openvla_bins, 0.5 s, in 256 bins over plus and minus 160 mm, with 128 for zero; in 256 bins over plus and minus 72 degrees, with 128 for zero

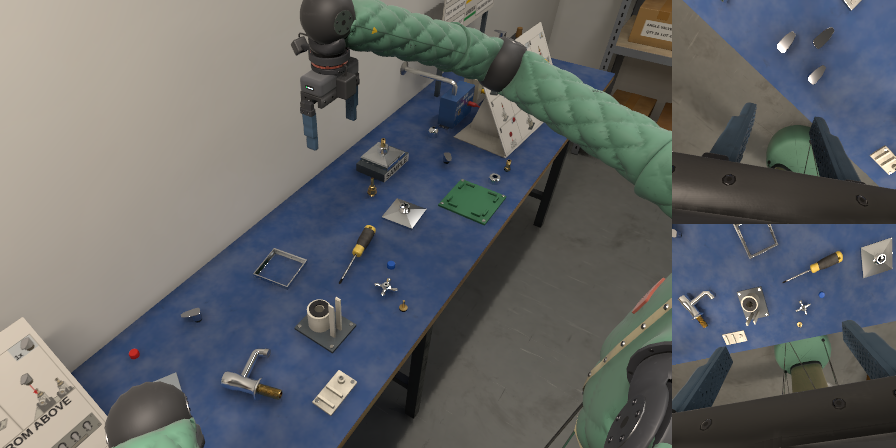R -6 -180 953, 3 73 68, 60 -56 57, 110. L -201 374 670, -2 78 63, 11 -62 77, 54. Base. Camera 965, -3 -73 -68

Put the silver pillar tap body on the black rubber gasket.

128 128 128 128 128 128 255 141 140 145 132 135 126 126 128 128 128
